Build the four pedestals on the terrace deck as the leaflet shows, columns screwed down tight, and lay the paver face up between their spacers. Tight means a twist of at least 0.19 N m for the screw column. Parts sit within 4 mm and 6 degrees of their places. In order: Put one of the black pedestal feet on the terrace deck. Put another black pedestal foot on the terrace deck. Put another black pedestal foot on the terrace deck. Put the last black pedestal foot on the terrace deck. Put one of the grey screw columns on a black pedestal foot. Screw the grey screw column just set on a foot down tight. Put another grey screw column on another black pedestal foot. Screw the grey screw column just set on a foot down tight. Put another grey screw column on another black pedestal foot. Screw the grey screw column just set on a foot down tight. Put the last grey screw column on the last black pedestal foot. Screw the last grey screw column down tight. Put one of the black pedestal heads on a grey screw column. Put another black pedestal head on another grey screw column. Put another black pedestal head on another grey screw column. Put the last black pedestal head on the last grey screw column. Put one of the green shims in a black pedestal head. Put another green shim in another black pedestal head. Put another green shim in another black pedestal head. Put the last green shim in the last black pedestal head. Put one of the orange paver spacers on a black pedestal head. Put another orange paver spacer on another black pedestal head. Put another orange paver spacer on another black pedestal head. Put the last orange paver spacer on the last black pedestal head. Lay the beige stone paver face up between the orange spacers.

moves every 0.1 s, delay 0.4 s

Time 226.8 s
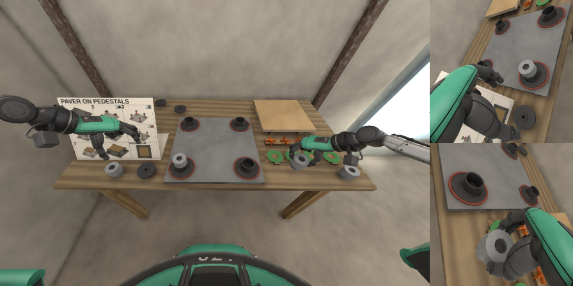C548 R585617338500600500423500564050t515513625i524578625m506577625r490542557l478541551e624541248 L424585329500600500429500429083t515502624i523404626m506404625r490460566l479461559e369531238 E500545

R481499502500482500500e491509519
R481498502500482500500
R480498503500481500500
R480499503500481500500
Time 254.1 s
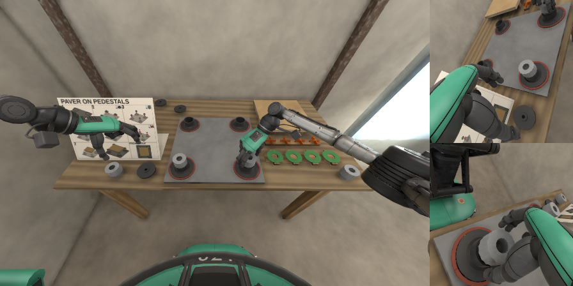C548 R536623344500600500420500440076t515501624i524592625m506592625r490541566l479539560e591560289 L424586329500600500429500429083t515502624i523404626m506404625r490460566l479461559e369531238 E500545

R500500500500489499500
R500500500500495499500
R500500500
hold
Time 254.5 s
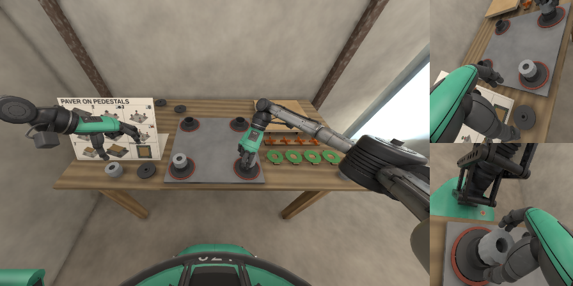C548 R536623344499600500451499413076t515501624i524592625m506592625r490541566l479539560e581559295 L424586329500600500429500429083t515502624i523404626m506404625r490460566l479461559e369531238 E500545

R500500500500500500500
hold
Rt500503500i500497500m500497500
Rt500505500i500495500m500495500
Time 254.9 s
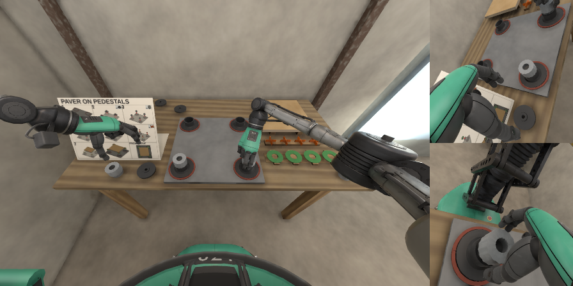C548 R536623344500600500461500408076t515501624i524592625m506592625r490541566l479539560e578558297 L424586329500600500429500429083t515502624i523404626m506404625r490460566l479461559e369531238 E500545

Rt500505500i500494500m500495500
Rt500505500i500494500m500495500
Rt500505500i500495500m500495500
Rt500505500i500495500m500495500
Rt500504500i500495500m500495500
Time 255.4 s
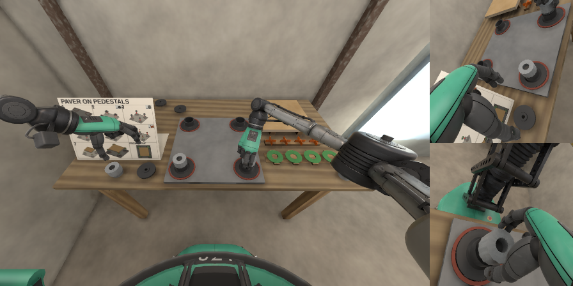C548 R536623344500600500461500408069t515505624i524588625m506589625r490541566l479539560e578559297 L424586329500600500429500429083t515502624i523404626m506404625r490460566l479461559e369531238 E500545

Rt500504500i500495500m500495500
Rt500504500i500499500m500495500
Rt500505500i500498500m500498500
Rt501518498i499492499m500493498r500500497l500501498
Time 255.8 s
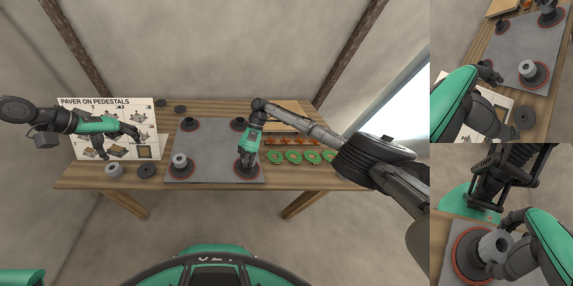C548 R536623344500600500461500408057t515510624i524582625m506583625r490541566l479539560e578559297 L424586329500600500429500429083t515502624i523404626m506404625r490460566l479461559e369531238 E500545

Rt502530494i499485498m500487496l500500497
Rt502533492i499484497m500485496r500500497
Rt503534492i498482497m500483496r500500497l501500497
Rr500500497
Ri498482497r500500497l501501498
Rr500500497l500500498
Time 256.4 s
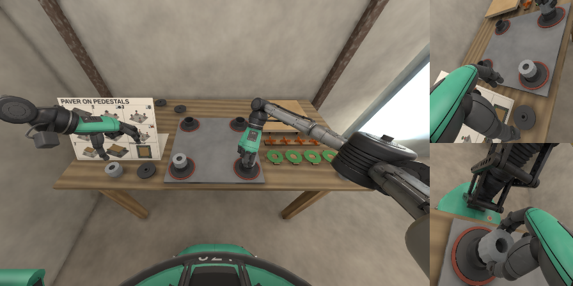C548 R536624344500600500461500408051t515514624i524579625m506580625r490541564l479539558e578559297 L424586329500600500429500429083t515502624i523404626m506404625r490460566l479461559e369531238 E500545

hold
R500500500500503500500r500501497l500500498
R500501500500506500500
R501502500500510500500
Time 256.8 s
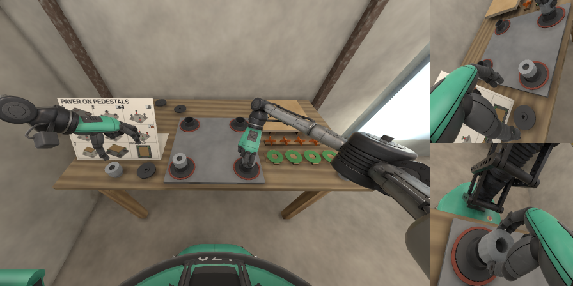C548 R536624344500600500461500408050t515514624i524578625m506579625r490541560l480540555e578559297 L424586329500600500429500429083t515502624i523404626m506404625r490460566l479461559e369531238 E500545

R501502500500513500500r499501498l500501499
R501502500500516500500
R500502500500518500500e516502492
R501502499500520500500r500501499l500501499
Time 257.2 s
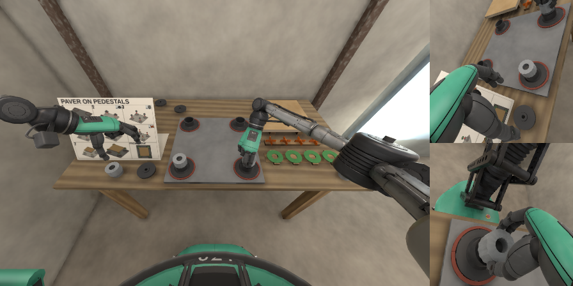C548 R536624344500600500455500411050t515514624i524578625m506579625r490541557l479540552e579559297 L424586329500600500429500429083t515502624i523404626m506404625r490460566l479461559e369531238 E500545

R501502499500520501500
R501502500500520501500
R501502500500520500500
R501502499500519500500
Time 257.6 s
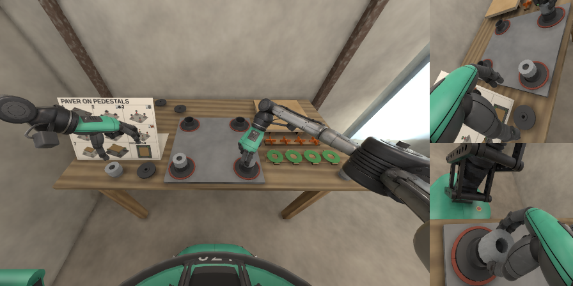C548 R536623344501600500435501424050t515514624i525578625m506579625r490542556l479541551e584559294 L424585329500600500429500429083t515502624i523404626m506404625r490460566l479461559e369530238 E500545

R501502499500519500500
R500503499500520500500t505534492
R500503499500520500500e515499488
R500502499500520501500
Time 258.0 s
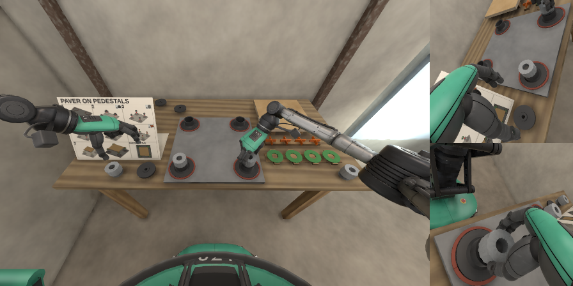C548 R536623344500600500416500446050t514514624i525578625m506579625r490543556l478541551e591561289 L424585329500600500429501429083t515502624i523404626m506404625r490460566l479461559e369531238 E500545

R500502499499520501500
R500503499499519500500
R501503499500519500500
R501502499500520500500
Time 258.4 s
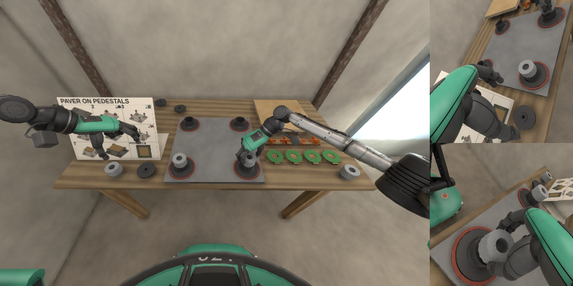C548 R536623344500600500404500471050t515514625i525578625m506579625r490543556l478541551e597561284 L424585329500600500429501429083t515502624i523404626m506404625r490460566l479461559e369531238 E500545

R501502499500520500500
R501503499500520500500t505534491
R501502499500520500500
R501502499500519500500
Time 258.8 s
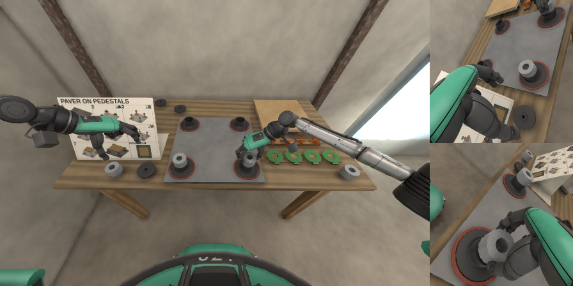C548 R536624344500600500400500500050t515514625i525578625m506579625r490543556l478541551e602561279 L424585329500600500429501429083t515502624i523404626m506404625r490460566l479461559e369531238 E500545

R500503499500519500500
R500503499500520500500e508494493
R500503499500520500500
R500503499500519500500
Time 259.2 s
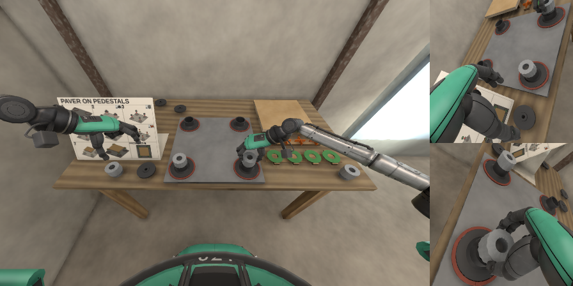C548 R536624344500600500404500528050t516514624i525578625m506579625r490543556l478541551e607560274 L424585329500600500429501429083t515502624i523404626m506404625r490460566l479461559e369531238 E500545

R500502499500519500500
R500502499500520500500
R500503499500520500500
R500502499500520500500
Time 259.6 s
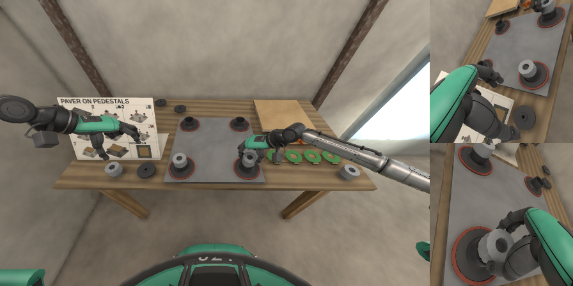C548 R536624344500600500416500554050t516514624i525578625m506579625r490543556l478541551e610558271 L424585329500600500429501429083t515502624i523404626m506404625r490460566l479461559e369531238 E500545

R499502499499520500500
R499503500499519500500
R499502499500519500500
R500502499500520500500
